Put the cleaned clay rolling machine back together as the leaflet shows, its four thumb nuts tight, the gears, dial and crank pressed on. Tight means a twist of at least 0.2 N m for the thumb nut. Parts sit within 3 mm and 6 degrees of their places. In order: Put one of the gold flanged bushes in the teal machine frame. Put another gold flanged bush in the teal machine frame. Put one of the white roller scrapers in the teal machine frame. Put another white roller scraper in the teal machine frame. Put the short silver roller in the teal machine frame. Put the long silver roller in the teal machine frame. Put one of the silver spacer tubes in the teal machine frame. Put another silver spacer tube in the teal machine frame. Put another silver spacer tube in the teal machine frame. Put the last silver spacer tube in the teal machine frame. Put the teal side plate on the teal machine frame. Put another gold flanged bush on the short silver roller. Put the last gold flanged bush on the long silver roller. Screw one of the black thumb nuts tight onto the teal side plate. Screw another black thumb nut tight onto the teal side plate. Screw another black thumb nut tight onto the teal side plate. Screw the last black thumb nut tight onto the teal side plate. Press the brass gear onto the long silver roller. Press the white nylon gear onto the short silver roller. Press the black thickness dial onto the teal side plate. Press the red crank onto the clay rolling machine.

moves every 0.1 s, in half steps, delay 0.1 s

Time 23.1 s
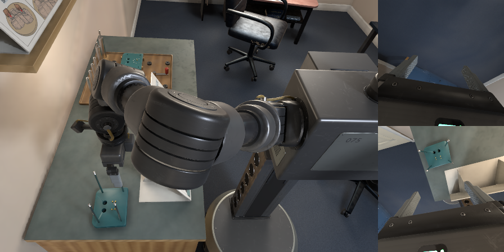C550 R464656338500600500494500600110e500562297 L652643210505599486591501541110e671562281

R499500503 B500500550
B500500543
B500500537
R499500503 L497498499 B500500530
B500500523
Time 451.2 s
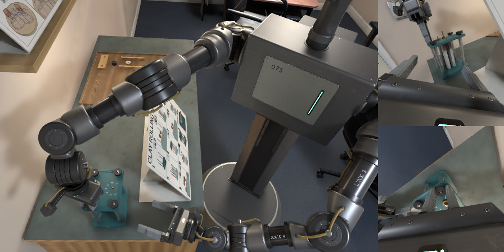C550 R437690326500600500409500542024e483606369 L479699324405500530526550583110e603671305

R501500503500610500500e501500498
R501500503500610500500e500498500
R501500503500610500500e500500500
R501500503500608500500e499502502
R501500503500610500500e499504502
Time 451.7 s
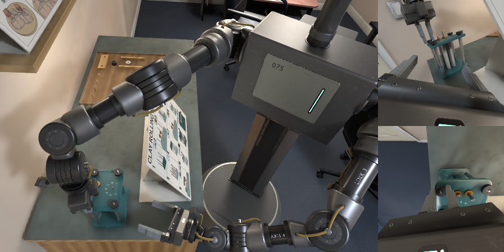C550 R437690326500600500484500599024e484606368 L479699324405500530526550583110e602670305

R501498503500612500500e499502502
R501498503500610500500
R501498503500612500500
R500498500500610500500
R500498500498608499500
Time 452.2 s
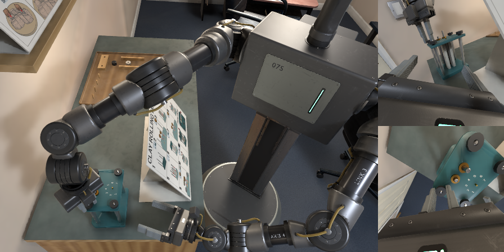C550 R437690326500600500574500567024e484604368 L479699324405500530526550583110e602670305

R500498500498594499500
R499498502500568500500
R499498502500538500500
R499498502500516500500
hold
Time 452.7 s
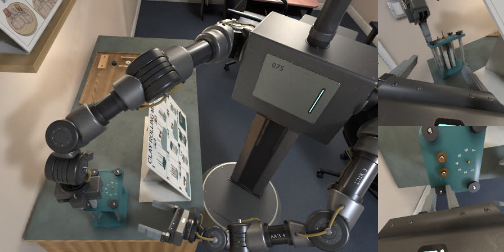C550 R437690326500600500599500512024e485599369 L479699324405500530526550583110e602670305

hold
R500498500500498500514
R500498500500498500508
hold
R500498500500500500500
R502500501500498500500
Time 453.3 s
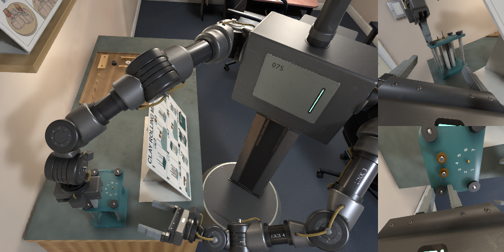C550 R437690326500600500599500512032e485599369 L479699324405500531526550583110e602670305

R502500501500486500500
R502500501500466500500
R500500500500436500500
R500500500500408500500e496530498
R500500500500392500500
